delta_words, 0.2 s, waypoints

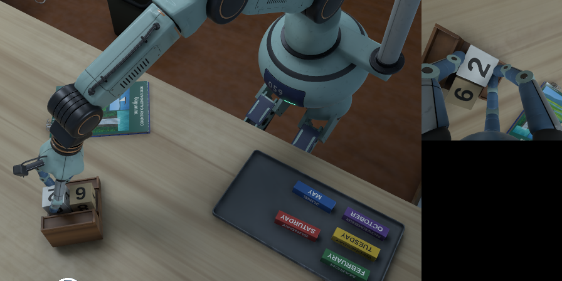R -341 869 495, -39 92 -9, -18 2 98, 31, tips 0 -53 148, 7 6 146, -7 6 146. Base. Camera 967, 0 82 58, 100 0 0

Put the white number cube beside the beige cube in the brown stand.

R down 4 near 1 tipnear 1 close 14t500514499i496491496m504491496 B499500500
